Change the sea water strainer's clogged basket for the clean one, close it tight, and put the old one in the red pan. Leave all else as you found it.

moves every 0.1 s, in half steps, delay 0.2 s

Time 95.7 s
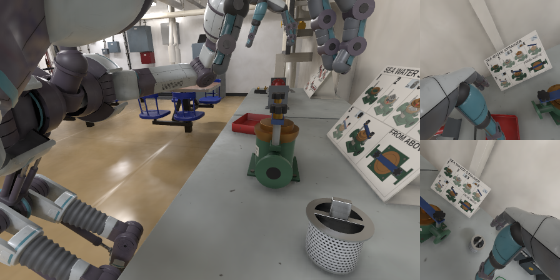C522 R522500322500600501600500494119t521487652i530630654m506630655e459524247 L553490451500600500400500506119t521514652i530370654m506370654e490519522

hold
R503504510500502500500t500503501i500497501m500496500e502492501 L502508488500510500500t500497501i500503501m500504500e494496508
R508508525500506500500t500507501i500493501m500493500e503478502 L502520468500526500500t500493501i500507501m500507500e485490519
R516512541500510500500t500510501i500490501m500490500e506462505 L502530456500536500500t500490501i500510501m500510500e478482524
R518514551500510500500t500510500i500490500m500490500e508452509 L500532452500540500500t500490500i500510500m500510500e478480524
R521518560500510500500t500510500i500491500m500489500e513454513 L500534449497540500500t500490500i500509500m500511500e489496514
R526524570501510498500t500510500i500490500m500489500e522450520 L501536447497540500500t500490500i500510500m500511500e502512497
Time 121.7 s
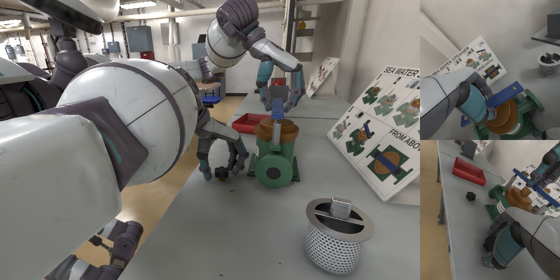C522 R505572376499600500588501548056t522520653i530596654m506596655e461517249 L545531390500600500404500529022t521464653i529421654m505421654e500514505

L498476499
L498476499
L500476500e500482497
L500482500e498482499
hold
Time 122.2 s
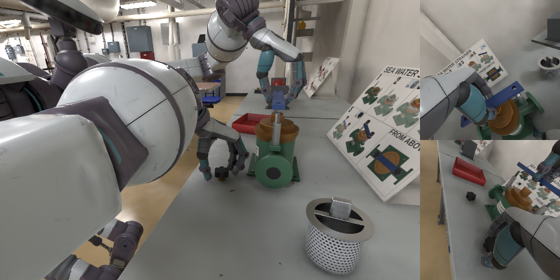C522 R505572376499600500588501548056t522520653i530596654m506596655e461517249 L545525390500600500404500529022t521464653i529421654m505421654e501511504

hold
hold
hold
R498478499 L502486507
R500454500 L505478517
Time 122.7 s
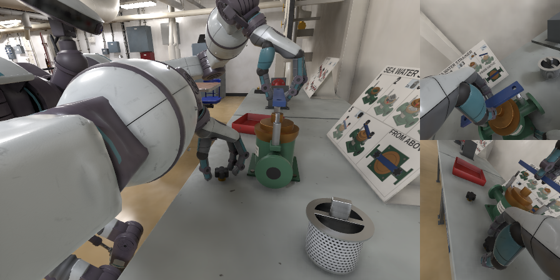C522 R505572376499600500588501548056t522520653i530596654m506596655e461517249 L545524390500600500404500529022t521464653i529421654m505421654e501510504

R505432504500504500500e503460505 L511476532
R511422509500506500500t500502500i500499501m500498500e510452513 L515486545
R522410510500508500500t500505500i500496501m500495500e515446520 L522492562
R531404512500510500500t500502500i500499500m500499500e517444524 L527496572
R539400516500510500500t500511499i500493499m500496499e522444530 L529498585
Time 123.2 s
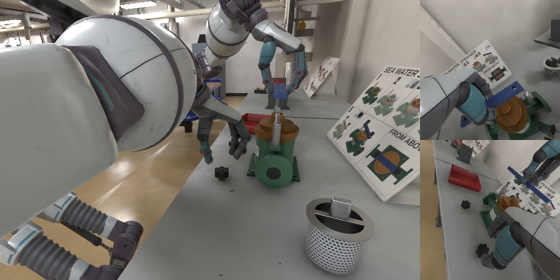C522 R507555377499600501590500544052t522522653i530595655m506594655e462508251 L548521399500600501404500529022t521464653i529421654m505421654e497510511

R542400518498508499500t500501500i500498500m500499500e525446536 L531496596
R545404521498508499500t500505499i500495499m500497499e527448540 L534496604500502500500
R554408522500510500500t500497500i500501500m500500501e527448542 L536494608500504500500
R571426526500510500500 L536492608500504500500
R586448530500508500500m500501500 L535492607500506500500
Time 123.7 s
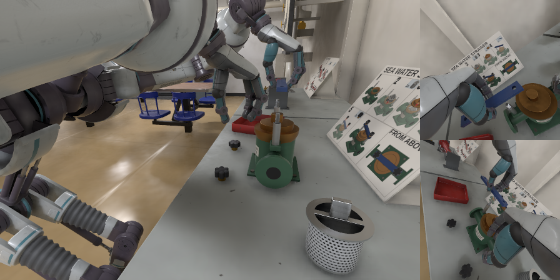C522 R519529382499600501593500537042t522528653i530589654m506591654e468494260 L557521424500600500405500531022t521464653i529421654m505421654e486514526

R597476532498508499500 L536492606500506500500
R596498531498510499500 L537494607500506500500e458508543
R574522526500510497500e534502540 L537498607500506500500e462506538
R547538517500510497500 L539498605501506498500e464506532
R524550509500510497500 L538494602501506498500e469504526
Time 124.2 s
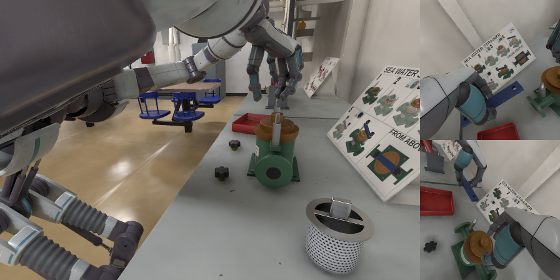C522 R542525390498600500596502529046t522525653i530591654m506592654e480491273 L567521452499600500407499536022t521464653i529421654m505421654e475517538

R506562502501508498500 L537496604501506498500e475506521
R502554501 L539494605500506500500e478504518
R502538501 L537494604500506500500e480502515
R500524503 L533492603501506498500e487500510
R497518500t500502500i500499500m500499500 L531494602501506498500e488500508
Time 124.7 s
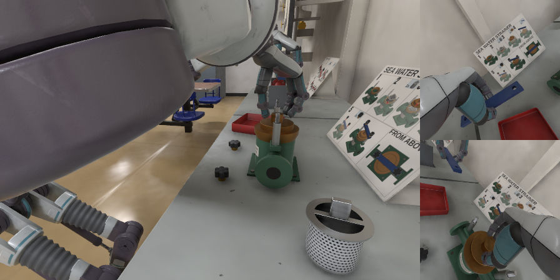C522 R546537391499600501597501524046t522525653i530591654m506592654e482495275 L578520479499600500409499541022t521464653i529421654m505421654e469518544

R497508500t500505500i500495500m500495500 L529494592500506500500e495496503
R498504499t500508500i500492500m500492500 L529494582500506500500
Rt500511500i500489500m500490500 L527496568501506498500
Rt500511500i500489500m500489500 L524496560501506498500
Rt500511500i500490500m500490500 L518496548503506500500
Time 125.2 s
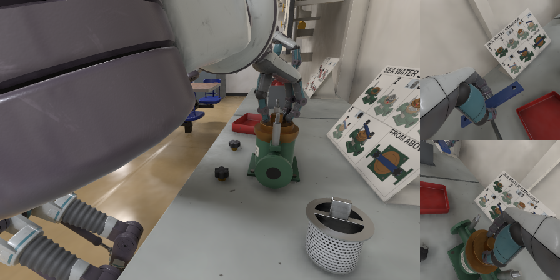C522 R545539391499600501597501524032t522531653i530583655m506584654e482496275 L585519503500600500412500547022t521464653i529421654m505421654e468518544

Rt500499500i499500500m500495500 L514494540502506501500
Rt501513496i499491497m500497498 L512494530500506500500
Rt503528490i499482493m501493496 L510494526501506498500
Rt504540484i500475490m501489494 L506494515
Rm501489495
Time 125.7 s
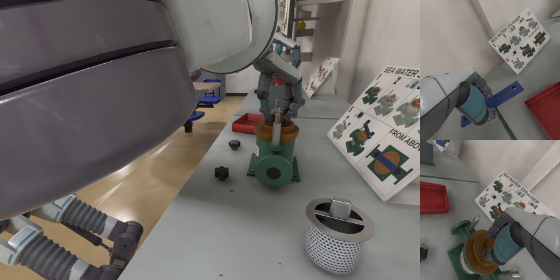C522 R545539391499600501597501524022t522535653i530578654m506578654e482496275 L589519513500600500415500552022t521464653i529421654m505421654e471517542

Rt504539485i499475490m501488495
Rt504538485
L500498500
R501498498 L500498500500502500500
R501490498
R501476498
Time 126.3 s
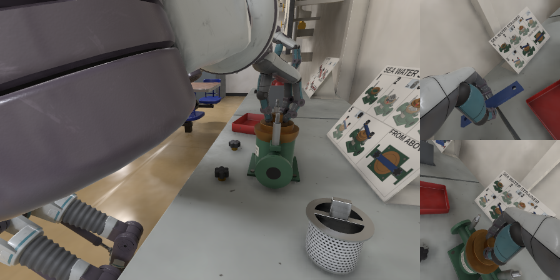C522 R545539391499600501597501524021t521536653i530577654m506578654e482496275 L589519514500600501415500552022t521464653i529421654m505421654e471517542

R497458500
R481446505
R461446510
R435458517
R412476524e493472505
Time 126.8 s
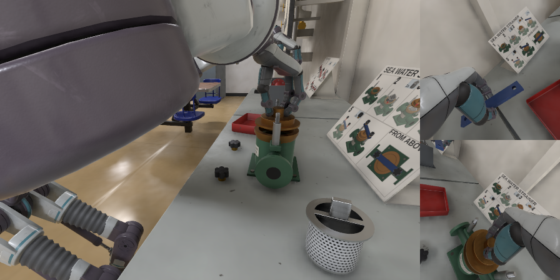C522 R543532392499600501597501524021t521536653i530578654m506578654e482493275 L590519513500600501415500553022t521464653i529421654m505421654e471517542

R395494529e495474506
R391504531e500478513
R406520528e504486514
R428542522e509498515
R452574513e514522508 L498496499
